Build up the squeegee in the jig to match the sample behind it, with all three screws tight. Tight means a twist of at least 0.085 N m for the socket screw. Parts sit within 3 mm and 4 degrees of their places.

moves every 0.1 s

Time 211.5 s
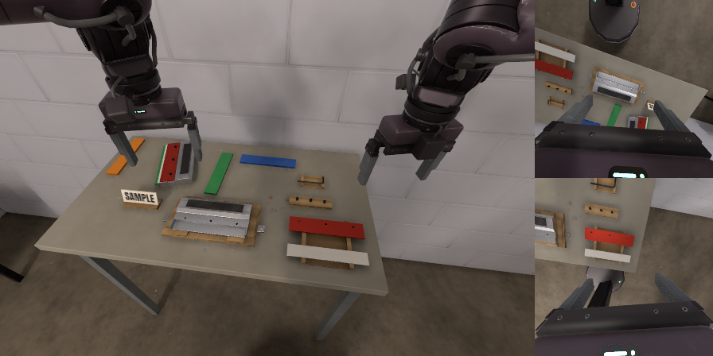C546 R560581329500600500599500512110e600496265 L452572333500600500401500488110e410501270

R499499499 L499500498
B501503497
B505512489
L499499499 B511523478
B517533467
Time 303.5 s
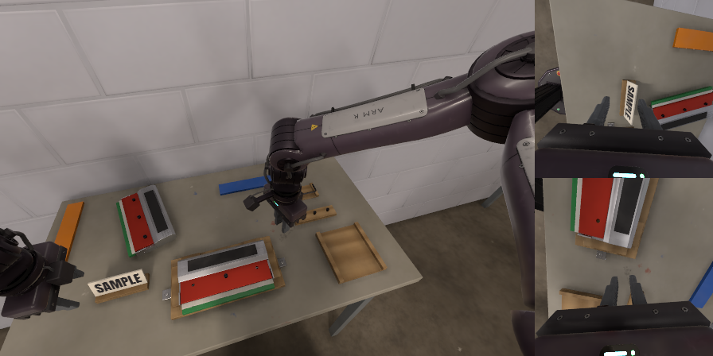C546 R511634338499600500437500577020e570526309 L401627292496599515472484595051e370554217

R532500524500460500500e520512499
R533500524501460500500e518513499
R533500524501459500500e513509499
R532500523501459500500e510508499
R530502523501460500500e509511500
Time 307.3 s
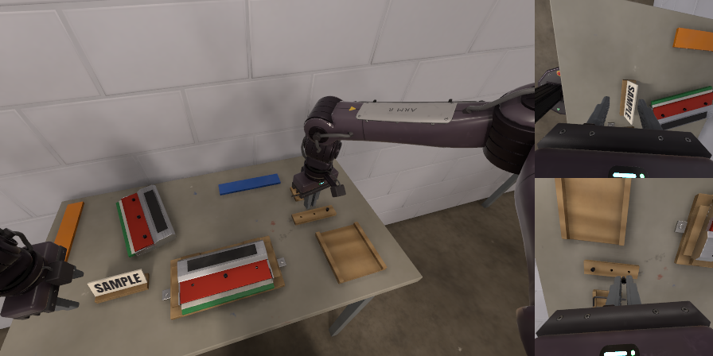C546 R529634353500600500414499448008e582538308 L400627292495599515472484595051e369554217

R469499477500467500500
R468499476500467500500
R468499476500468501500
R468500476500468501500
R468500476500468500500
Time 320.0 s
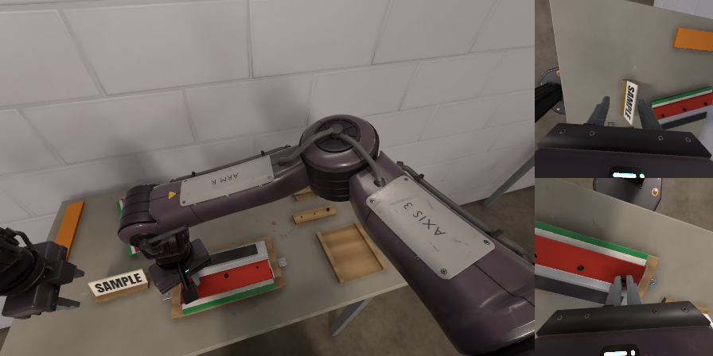C546 R456644302500600500415500448009e524549307 L401627292496599515472484595051e370554218

R501499500500554500500e498500499
R501499500500554500500e499502500
R501499500501554500500e498499500
R501499500501554500500e498499500
R501499500500554500500e498499499
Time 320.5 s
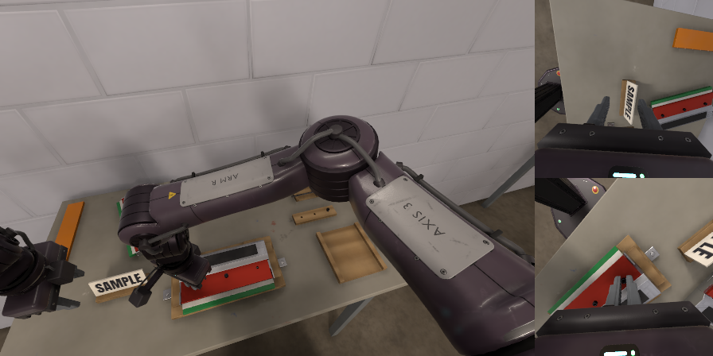C546 R455644302500600500411500546009e524549307 L401627292496599515472484595051e370554218

R501499500500554500500e498500499
R501499500501554500500e498502499
R501499500501554500500e498501499
R501499500500554500500e498500499
R502499499500554500500e499499500
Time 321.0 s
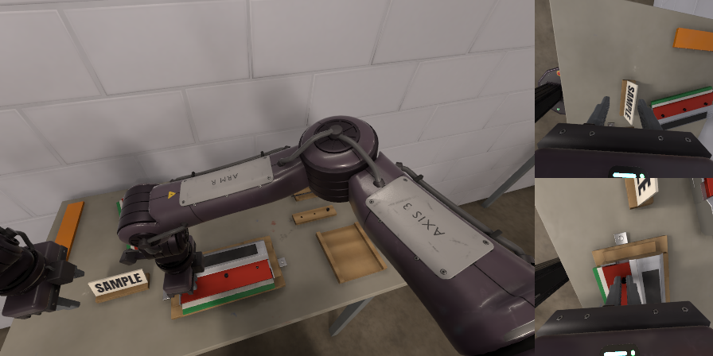C546 R455644302501600500494500600009e524549307 L401627292495599515472484595051e370554218

R502499499501554500500e499500500
R502499499500554500500e500502501
R501499499500554500500
R501499499500551500515e501512500
R501499499500531501505
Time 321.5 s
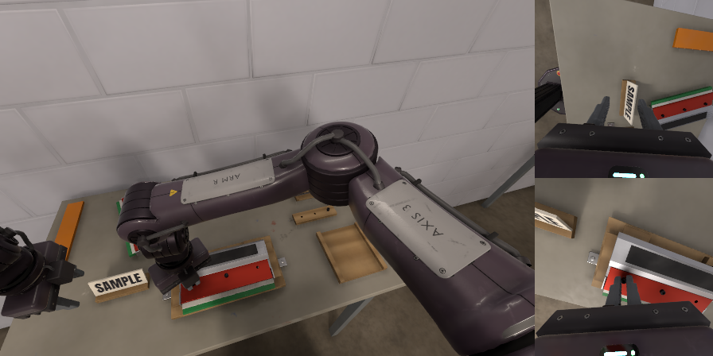C546 R455644302500600500582500558009e525552308 L401626292495599515472484595051e370554218

R501499499501510500500
hold
R501499499500500500500
R502500499
hold
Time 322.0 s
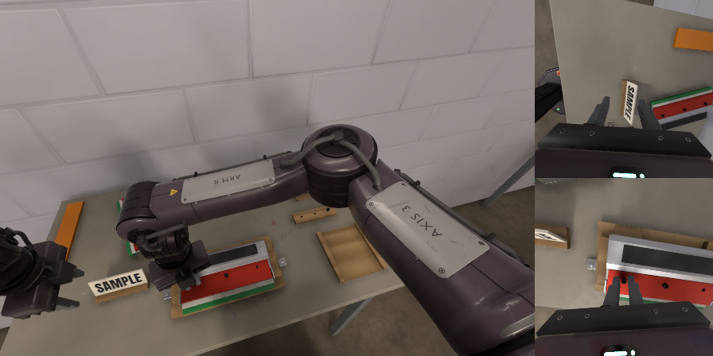C546 R456644302501600500587499550014e525553308 L401627292496599515472484595051e370554218

hold
hold
hold
R501499499500477500500
R501499499500454500500
R501499499500447500500e494484497
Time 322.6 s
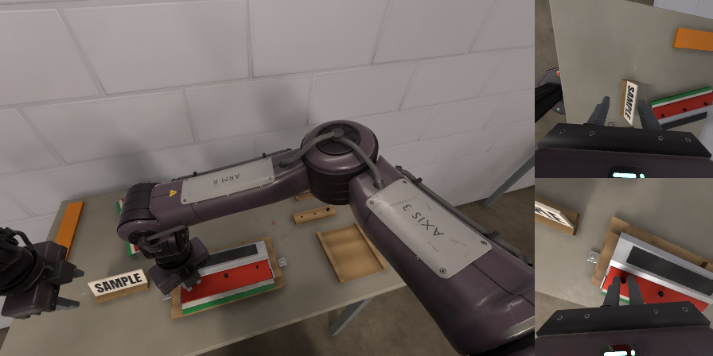C546 R456644302501600500572499569014e525550307 L401626292496599515472484595051e370554218

R501499499500446500500
R501499499500446500500
R501499499500446500500e493483495
R501500499500446500500
R501499499500446500500
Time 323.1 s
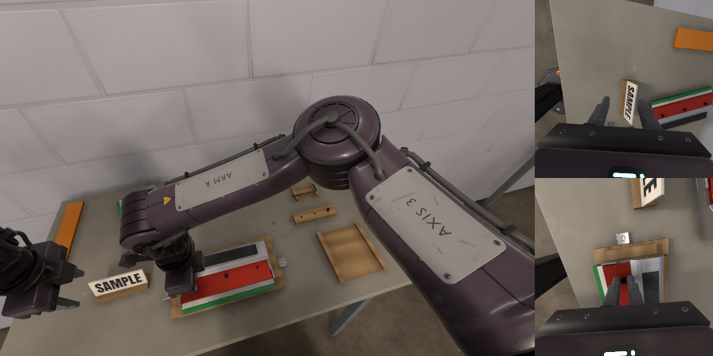C546 R455644302500600500468500595014e522541305 L401627292496599515472484595051e370554218

R502499499500446500500e495492496
R502499499500446500500e499498499
R501499499500446500500e499503500
R501499500500446500500e499502500
R501500499500446500500e500500500
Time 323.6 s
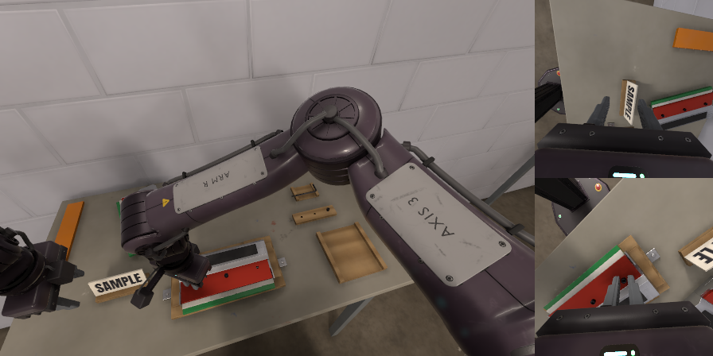C546 R456644302500600500402500521014e521539305 L401627292495599515472484595051e370554218

R501500499500446500500e499503500
R501499499500446500500e498500499
R501499499500446500500e497498498
R501499499500446500500e498501499
R501499499500446500500e499503500
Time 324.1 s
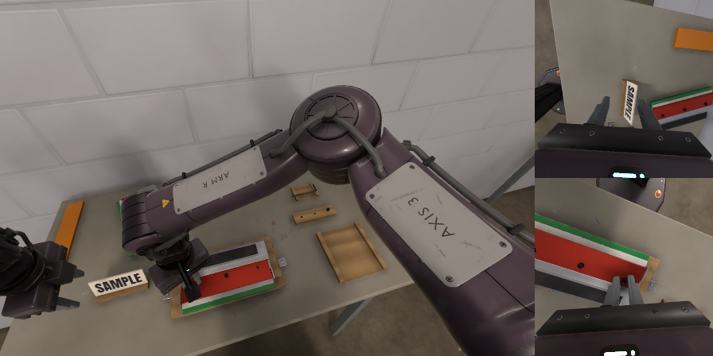C546 R455644302500600500432500427014e521539304 L401627292496599515472484595051e370554218

R501499499500446500500e498500499
R502499499500446500500e498500499
R501499499500446500500e500500500
R501499499500446500500e498501499
R501499499500446500500e498501499
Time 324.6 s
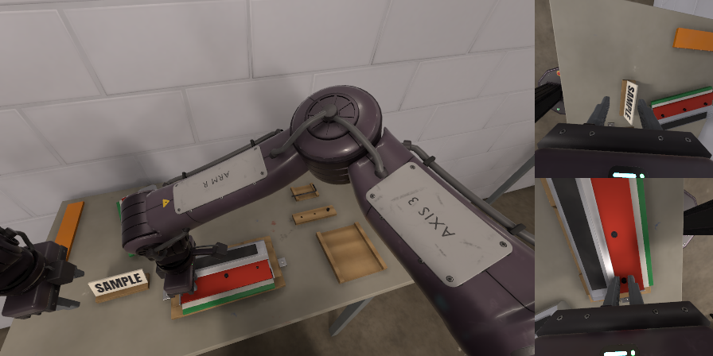C546 R455644302500600500527500404014e521538304 L401627292495599515472484595051e370554218

R501500499500446500500e499503500
R501499499500446500500e498500499
R501499499500446500500e497498498
R501499499500446500500
R502500499500450500500
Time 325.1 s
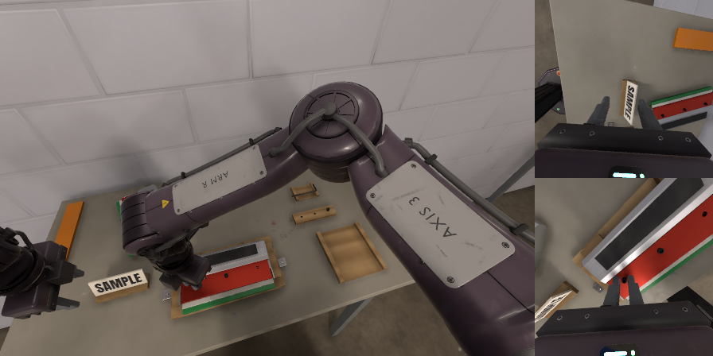C546 R455644301500600500597500474014e520536304 L401627292495599515472484595051e370554218

R502499499500469500500
R502499499500489500500
hold
R501500499500500500486
hold
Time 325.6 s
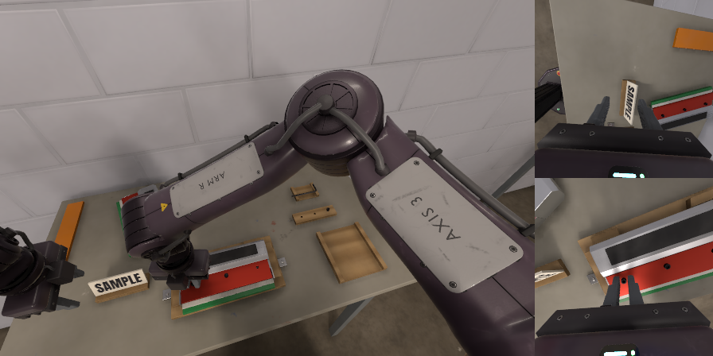C546 R455644302500600500600500502014e519534302 L401627292495599515472484595051e370554218

R501499499
hold
hold
hold
R501499499500504500500
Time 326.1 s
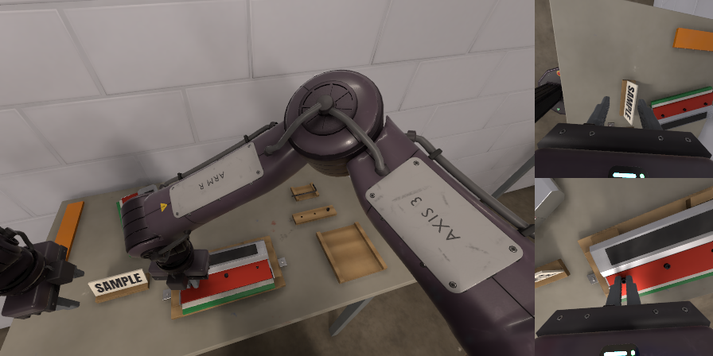C546 R456644302500600500600500501008e519534302 L401627292496599515472484595051e370554218

R501499499500523500500
R501499499500544500500
R501499499500553500500
R501499499500554501500
R501499499500554501500
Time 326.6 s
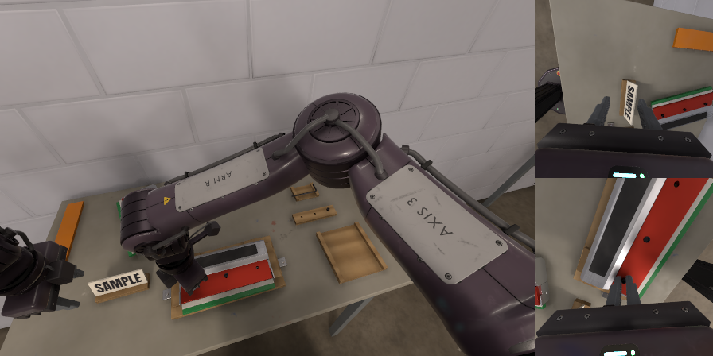C546 R456644301500600500566500425008e522541305 L401627292496599515472484595051e370554218

R501499499500554500500
R501499499500553500500
R501499499501554500500
R501499499501554500500e500509501
R501499499500554501500e500500499
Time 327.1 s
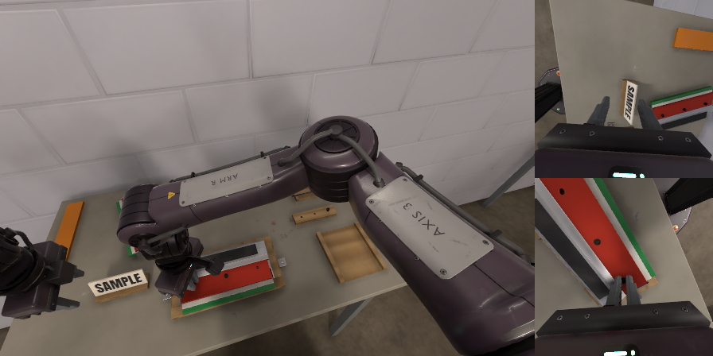C546 R455644301501600500470500404008e524549307 L401627292496599515472484595051e370554218

R501499499500554501500e500499500
R501499500500554500500e498500499
R501499500500554500500e498501499
R501500500501554500500e498501500
R501499500501554500500e498501499
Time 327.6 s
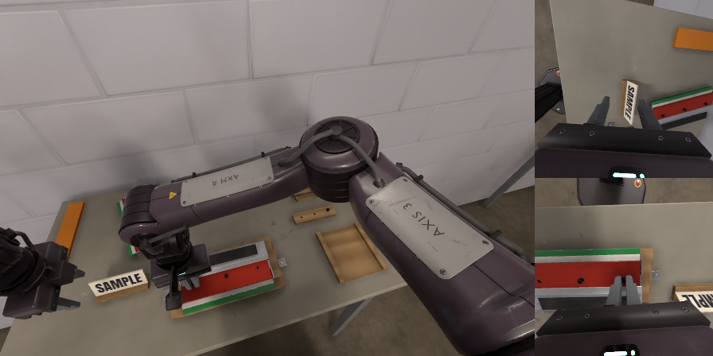C546 R455644302500600500403500476008e524549307 L401627292495599515472484595051e370553218

R501499500500554500500e499502500
R501499500500554500500e498499499
R501500500501554500500e497499498
R501499500501554500500e498500500
R501499500500554500500e498499499
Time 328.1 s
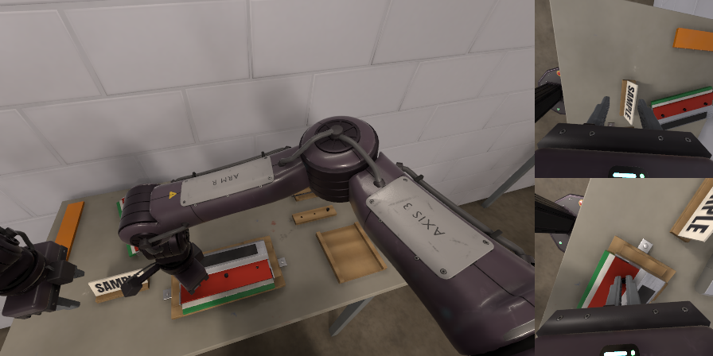C546 R455644302500600500430500571008e524550307 L401627292496599515472484595051e370554218

R502499500500554500500e499501500
R502499500501554500500e499501500
R502500500500554500500e498500499 Le500502500
R502500499500554500500e498499499
R502500499501554500500e497499499 Le500499502
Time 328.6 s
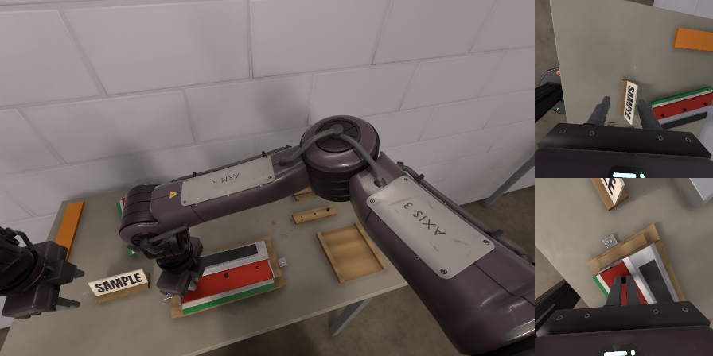C546 R455644302500600500525500597008e525549307 L401627292496599515472484595051e370554218

R502499499500554500500e498502499 Le500500501
R502500499500554500500
R502500499500551500515
R501500499500531500506
R501499499500511500500
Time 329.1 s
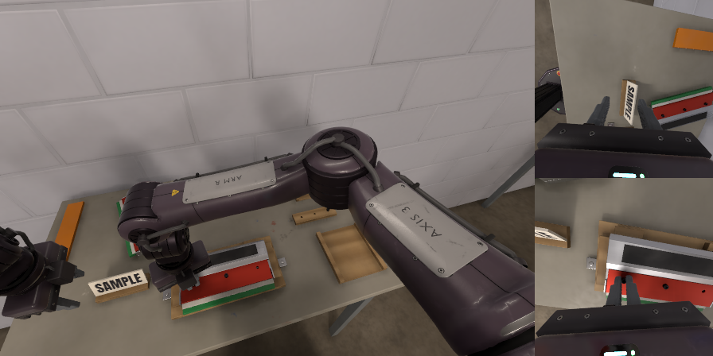C546 R455644302500600500586500551008e525554308 L401627292495599515472484595051e370554218

hold
hold
hold
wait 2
R502500499500477500500e496491499
R501500499500454500500
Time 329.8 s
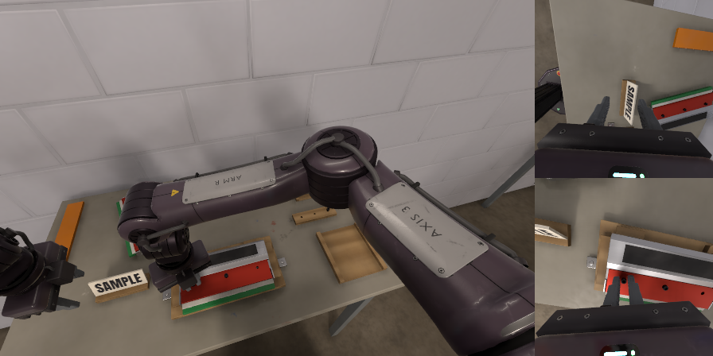C546 R456644302500600500579500561014e525552307 L401627292495599515472484595051e370554218

R501499499500446500500
R501499499500446500500
R501499499500446500500e494482496
R502499499500446500500
R501499499500446500500
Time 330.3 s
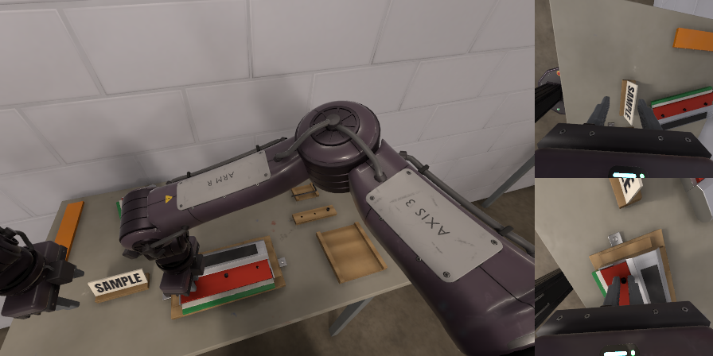C546 R456644302500600500488500599014e523543306 L401626292496599515472484595051e370554218

R501499499500446500500
R501499499500446500500e495491496
R501499499500446500500e498499499
R502499499500446500500e499502500
R502499499500446500500e500500500
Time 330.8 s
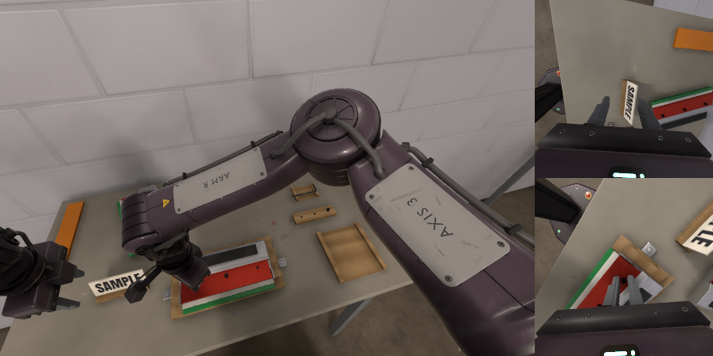C546 R456644302500600500409500541014e521539305 L401627292496599515472484595051e370554218

R501500499500446500500e498501499
R501500499500446500500e498501499
R501499499500446500500e498500499
R501499499500446500500e500500500
R501499499500446500500e499503500
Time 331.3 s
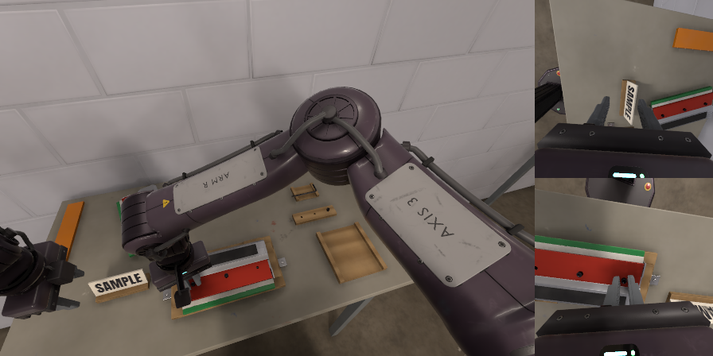C546 R456644302500600500418501443014e521539305 L401627292496599515472484595051e370554218

R501499499500446500500e499503500
R501499500500446500500e497498498
R501500499500446500500e498500499
R501499499500446500500e499502500
R501499499500446500500e498500499
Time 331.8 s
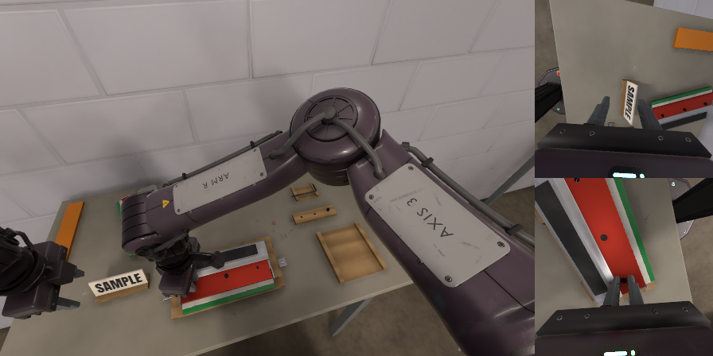C546 R455645302500600500497500400014e521539305 L401627292496599515472484595051e370554218

R502500499500446500500e498501499
R501499499500446500500e501503501
R501499499500446500500e499498499
R501500499500446500500e497498498
R501499499500446500500
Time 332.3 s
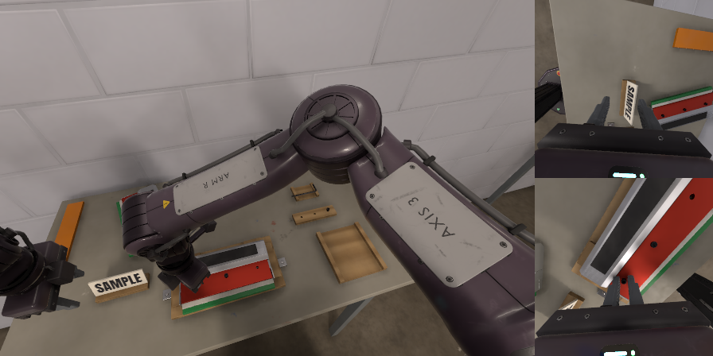C546 R456644302500600501584500446014e521538304 L401627292495599515472484595051e370554218

R501499499500450500500
R501499499500469500500
R502499499
R502499499500499500500
R501499499500500500486
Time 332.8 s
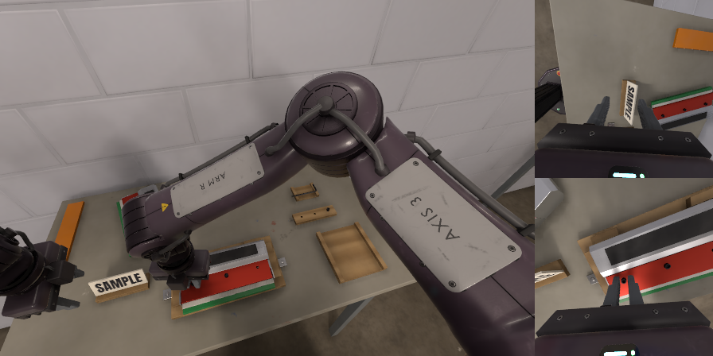C546 R456644302500600500600500502014e519534303 L401627292496599515472484595051e370554218

R501499499
hold
hold
hold
hold
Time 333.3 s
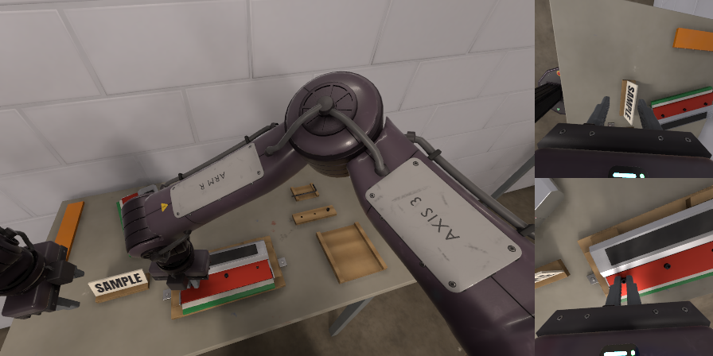C546 R456644302500600500600500502009e519534303 L401627292496599515472484595051e370554218

R501500499500504500500
R501500499500523500500
R501500499500543500500
R501500499500552500500
R501500499500554500500
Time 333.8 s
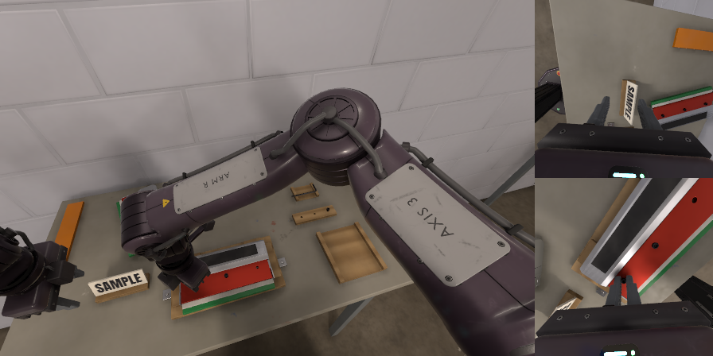C546 R456644302501600500581500441009e521539305 L401627292496599515472484595051e370554218

R501500499500554501500
R501500499500554501500
R501500499500554500500
R501500499500554500500
R501500499500554501500e501508501 Le499499501
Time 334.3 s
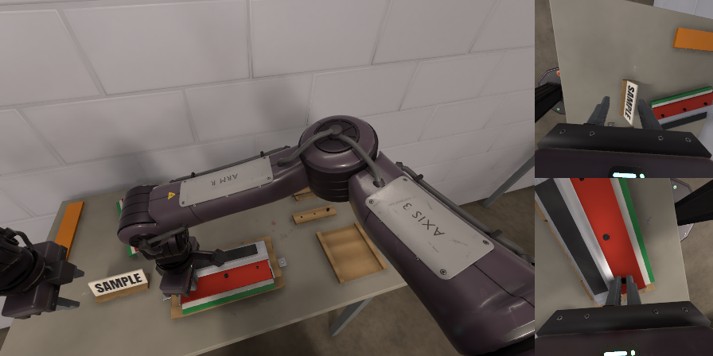C546 R456644302501600500491500400009e524549307 L401627292496599515472484595051e370554218

R501500499500554501500e500500499
R501500499500554500500e498501499
R501500500500554500500e497501499 Le499499501
R501500500500554500500e498501500
R501500500501554500500e498502500
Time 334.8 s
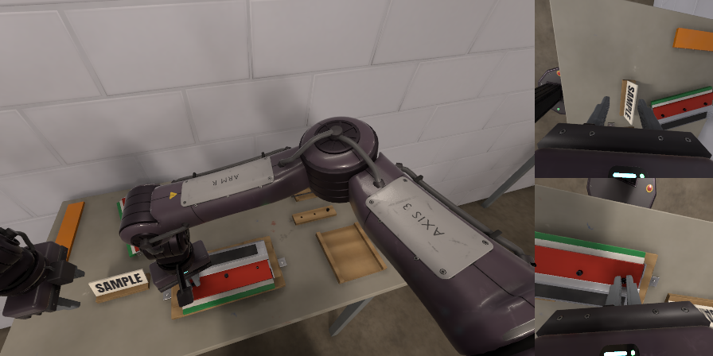C546 R455645302500600500410500457009e524550307 L401627292496599515472484595051e370554218

R501500500501554500500e498501499
R501500500500554500500e498501500
R501500500500554500500e498500499
R501500500500554500500e498500500
R501500500501554500500e498501500
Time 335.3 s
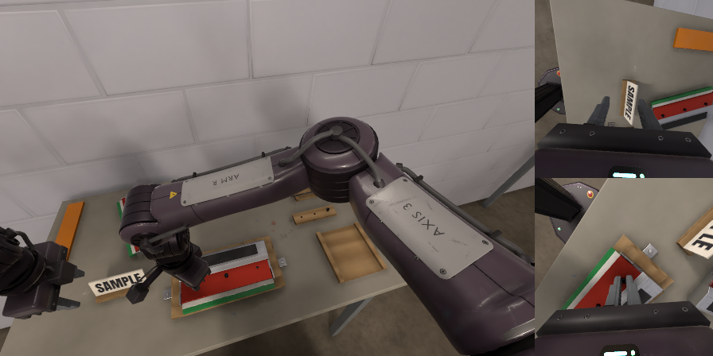C546 R455645302500600500417500555009e524550307 L401627292496599515472484595051e370554218

R501500500501554500500e498499499 Le500500501
R501500500500554500500e498500500
R501500500500554500500e498501499
R501500499500554500500e498501499
R501500499500554500500e498500500
